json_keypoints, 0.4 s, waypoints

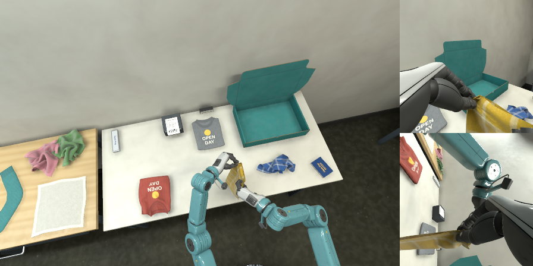R 648 47 280, 73 -2 -69, 42 80 42, 0, tips 15 37 126, 21 50 125, 4 49 126. L 754 45 283, 0 -71 -71, -91 29 -29, 0, tips 14 -38 126, 21 -50 125, 5 -49 126. Base. Camera 441 221 1344, 43 -3 -90, -18 -98 -5
{"right": {"points": [561.4, 49.5, 362.8, 644.3, 39.0, 276.1, 652.7, 55.0, 284.5], "thumb": [14.7, 37.4, 126.1], "index": [21.0, 50.1, 125.4], "middle": [4.4, 49.5, 126.2]}, "left": {"points": [754.4, 129.7, 367.5, 744.8, 47.9, 279.7, 763.0, 42.0, 285.5], "thumb": [14.4, -37.6, 125.9], "index": [20.8, -49.6, 125.3], "middle": [4.5, -48.7, 125.6]}, "base": [0.0, 0.0, 0.000]}

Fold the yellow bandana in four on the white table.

{"right": {"points": [564.0, 78.7, 339.8, 646.7, 67.9, 252.9, 655.4, 84.4, 261.6], "thumb": [16.2, 53.9, 121.1], "index": [20.3, 44.3, 123.0], "middle": [4.7, 45.5, 124.1]}, "left": {"points": [757.1, 159.6, 342.7, 747.5, 77.7, 254.9, 765.7, 71.8, 260.7], "thumb": [16.2, -53.4, 121.1], "index": [19.9, -41.0, 121.9], "middle": [4.7, -45.5, 124.1]}}
